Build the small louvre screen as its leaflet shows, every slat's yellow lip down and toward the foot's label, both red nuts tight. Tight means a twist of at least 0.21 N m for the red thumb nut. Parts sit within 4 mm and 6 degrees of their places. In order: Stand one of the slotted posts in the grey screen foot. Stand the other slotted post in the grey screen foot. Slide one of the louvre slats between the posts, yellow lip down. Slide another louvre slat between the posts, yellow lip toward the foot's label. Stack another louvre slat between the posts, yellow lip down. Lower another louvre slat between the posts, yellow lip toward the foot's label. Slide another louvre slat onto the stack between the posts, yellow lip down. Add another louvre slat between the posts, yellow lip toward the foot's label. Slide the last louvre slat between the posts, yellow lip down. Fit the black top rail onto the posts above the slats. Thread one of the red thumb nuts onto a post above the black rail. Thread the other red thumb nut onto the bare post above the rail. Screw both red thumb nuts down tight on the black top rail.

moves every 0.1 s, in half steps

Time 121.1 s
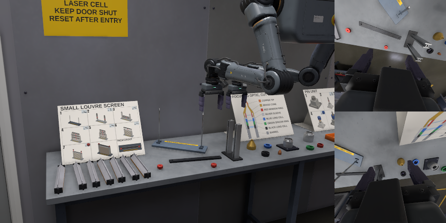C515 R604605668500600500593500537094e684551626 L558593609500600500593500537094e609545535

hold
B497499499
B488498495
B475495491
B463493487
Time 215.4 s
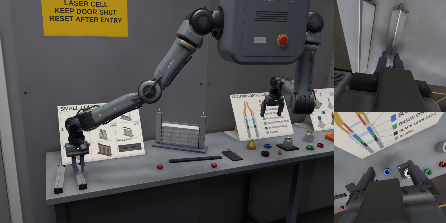C515 R657617672500596528599496513094e651573568 L405653554500600500592500539022e485560551

hold
L502502499
L502502499500500500478
hold
hold
hold
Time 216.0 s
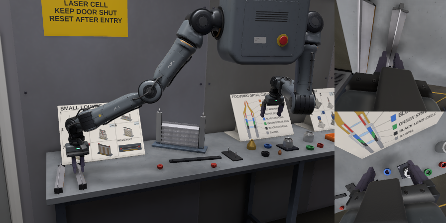C515 R657618672500596528599496513094e651573568 L405653554500600500592500539022e486560551

hold
hold
hold
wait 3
R500496500 L500496500
R500484500e500484500 L500484500e500484500
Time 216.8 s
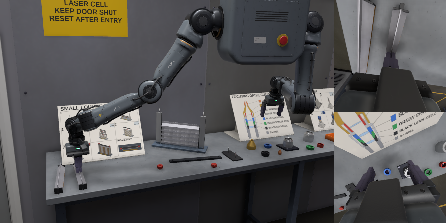C515 R657617672500596528599496513094e651573568 L405653554500600500592500539001e486560551

R500468500e500466500 L500466500e498466501
R500454500e498458501 L498452501e500458500
R500450500e494458502 L498448501e504462501
R500454500e496460501 L500452500e503462501
R498460501e500460500 L500458500e500460500
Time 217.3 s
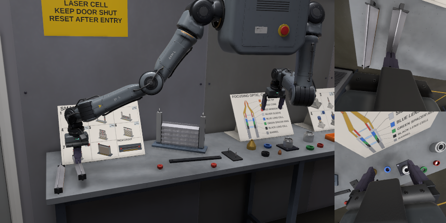C515 R657605672500596528599496513094e650563568 L405641554500600500592500539001e486550551

R498460501e500460500 L500460500e500460500
R500460500e500460500 L500460500e500458500
R500466500e504458499 L500466500e496456501
R500482500e509468497 L500482500e492464501
hold
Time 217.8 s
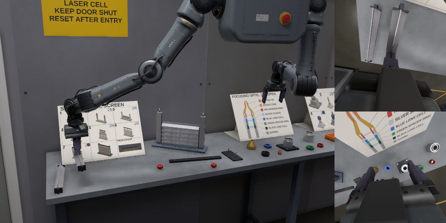C515 R657596672500596528599496513094e651552568 L405632554500600500592500539001e486539551

hold
L500498500
hold
hold
L503488503500496500500
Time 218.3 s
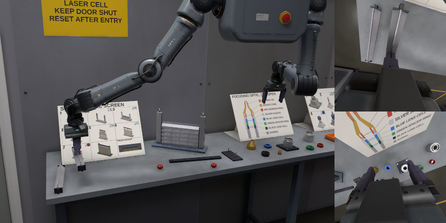C515 R657597672500596528599496513094e651552568 L405632554500600500592500539001e486539551

L509472507501492502500
L526458520499486504500
L549452538498478507500
L568454555498474507500
L576458560498472507500
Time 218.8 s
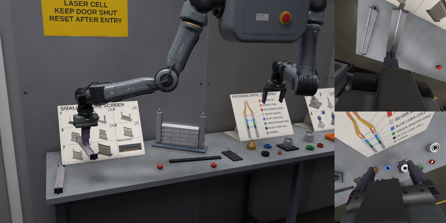C515 R657597672500596528599496513094e651552568 L415621562495600498584505554001e504549556

L577462562498472507500
L577464564498472505500
L578466566497472503500
L579466563499474503500
L579466563501478502500
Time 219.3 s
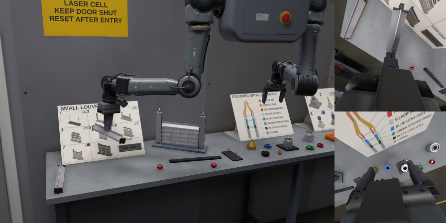C515 R657597672500596528599496513094e651552568 L437611579491599494567510573001e528554558

L579468563501478502500
L578468566501480502500
L580468565503482501500
L580470565502482499500
L580474565502484499500
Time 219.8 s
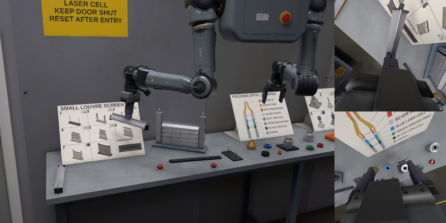C515 R657597672500596528599496513094e651552568 L459602597490599494552511585001e540554552

L581476567504486499500
L583478566506486498500
L581482569503488497500
L581486569503488497500
L581488569506490498500
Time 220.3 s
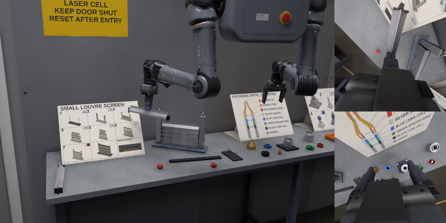C515 R657597672500596528599496513094e651552568 L479597613492600495541508591001e541553547

L581490569506490498500
L582492571503492497500
L582492571503492497500
L582492571505492496500
L584492570505494496500
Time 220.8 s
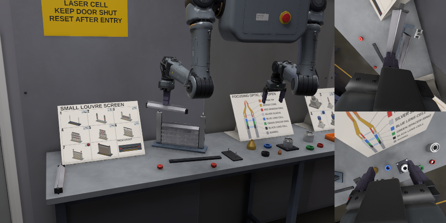C515 R657597672500596528599496513094e651552568 L502594632494600498533503594001e535553550

L578492566503494497500
L567496557503494497500
L549500542
L530506526
L515506514502500499500
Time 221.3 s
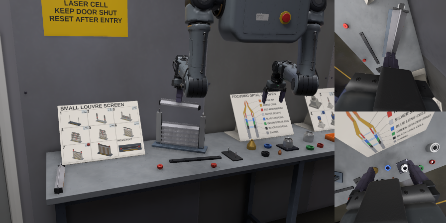C515 R657596672500596528599496513094e651552568 L520593647496600501528500596001e532555558

L506504506
hold
L500500500
hold
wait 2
L502518499
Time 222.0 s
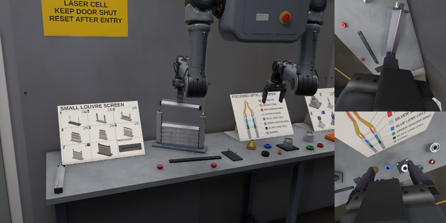C515 R657596672500596528599496513094e651552568 L521594648496600502528499596001e532555558

L502536499
L503542497
L504536499
L504528499
L504524499499500498500
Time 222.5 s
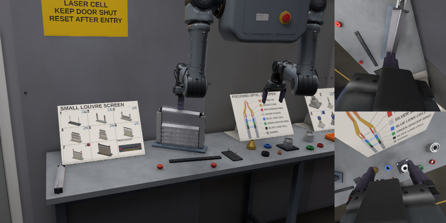C515 R657596672500596528599496513094e651552568 L522604648496600501528500596001e531554557

L504534499498500494500
L502546499497500492500
L502554499
L504554499
L502542499
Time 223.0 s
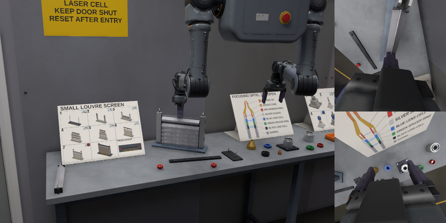C515 R657597672500596528599496513094e651552568 L522617647499600500528500596001e534555558

L502528499
L502514499
hold
hold
L502500499499500498521
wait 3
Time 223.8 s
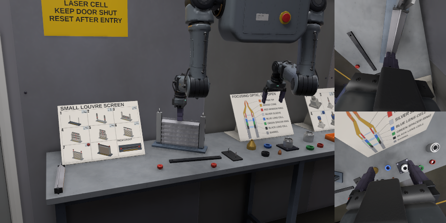C515 R657597672500596528599496513094e651552568 L522620647500600500528500596005e534555558

hold
hold
R499490504502502499500 L498492494
R502470512506508500500 L495478485
R502446523510514499500 L486474460
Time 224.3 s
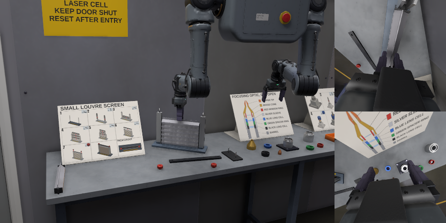C515 R657594673501595530599496511094e652552568 L522618646500600500528500596022e535554557

R498420537515518499500 L474480431
R496406544517516500500 L458490411496504501500
R491400546517510500500 L447496408493508505500
R485398548518504502500 L436496414491508505500
R486400550516500503500e466506561 L427494419491510505500
